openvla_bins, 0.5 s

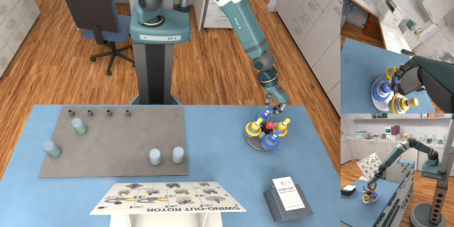R 442 -25 890, -1 58 81, 75 54 -38, 7, tips 15 34 124, 21 55 125, 4 56 125. Base. Camera 862, 4 -56 -83

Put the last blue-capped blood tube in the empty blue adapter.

128 130 131 128 128 128 0 127 124 130 128 131 129 128 129 129 128 128 128
